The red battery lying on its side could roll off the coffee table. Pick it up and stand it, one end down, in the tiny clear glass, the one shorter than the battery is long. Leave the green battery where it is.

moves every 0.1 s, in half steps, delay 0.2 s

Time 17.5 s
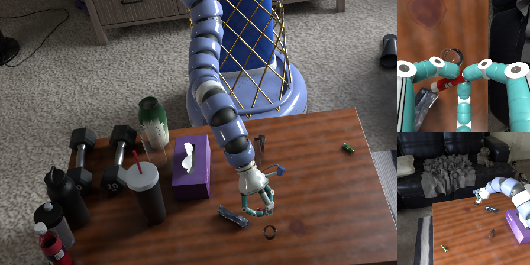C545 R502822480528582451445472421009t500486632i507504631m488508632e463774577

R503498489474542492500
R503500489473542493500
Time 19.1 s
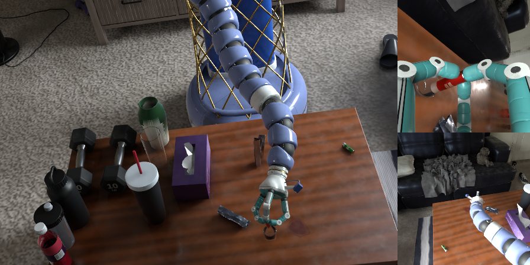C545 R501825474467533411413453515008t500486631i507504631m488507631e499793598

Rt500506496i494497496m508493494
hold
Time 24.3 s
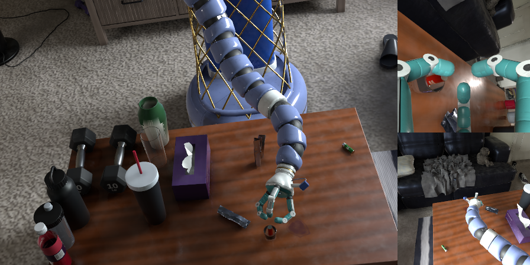C545 R504825478461525411416452523026t500479632i517510632m481511631e502804601

R510470522m488507503
hold
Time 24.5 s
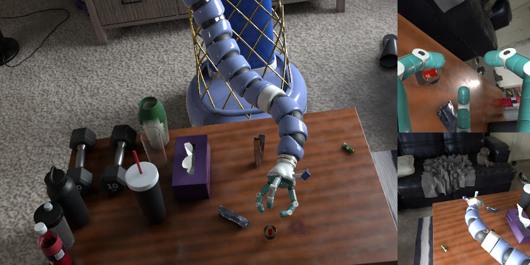C545 R506818483462525411415452523067t500460642i536521644m463521644e501804604

hold
R499498503t500498500
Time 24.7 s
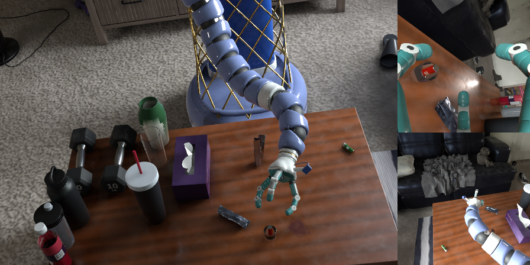C545 R507815485462525411415452523092t500447647i547527647m453527647e501805605

Rt500498500
hold
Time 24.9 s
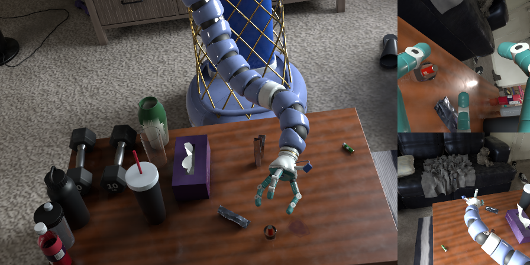C545 R507814486461525411416452523095t500446647i548528647m452528647e501804605

hold
hold
R500498500
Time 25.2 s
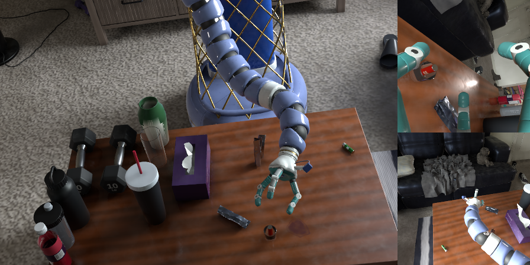C545 R507814486461524411416452524096t500444647i548528647m452528647e501805606

hold
hold
R498498501
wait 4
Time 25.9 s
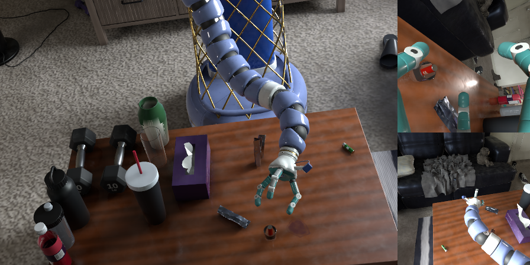C545 R507814486461524411416452524096t500444647i548528647m452528647e501805606

hold
hold
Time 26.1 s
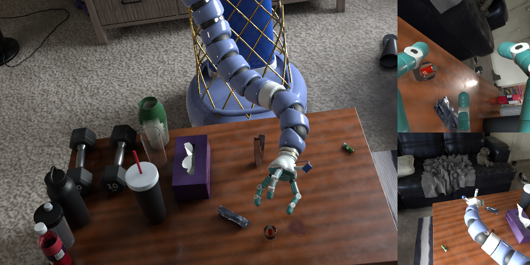C545 R507814486461524411416452524096t500444647i548528647m452528647e501805606

hold
hold
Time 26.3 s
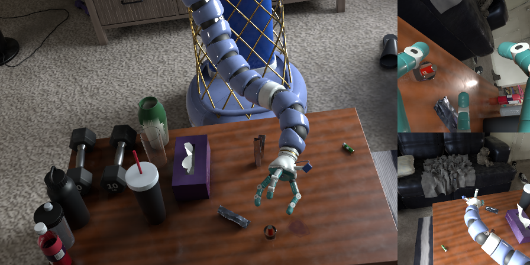C545 R507814486461524411416452524096t500444647i548528647m452528647e501805606

hold
hold
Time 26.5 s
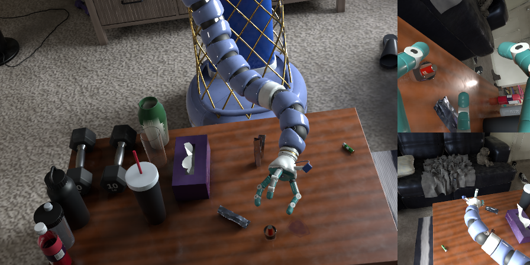C545 R507814486461524411416452524096t500444647i548528647m452528647e501805606

hold
hold
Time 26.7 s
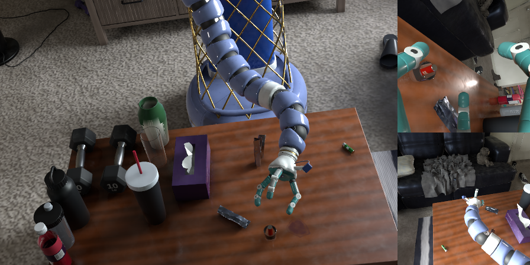C545 R507814486461524411416452524096t500444647i548528647m452528647e501805606

done
